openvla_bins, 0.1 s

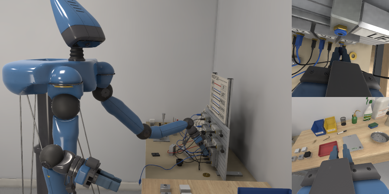R -95 280 933, 91 41 1, -7 17 -98, 19. L 390 363 1911, 52 86 3, 1 4 -100, 14. Base. Camera 785, 3 -98 -17

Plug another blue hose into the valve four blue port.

128 128 128 128 128 128 50 128 128 128 128 128 128 0 128 128 128
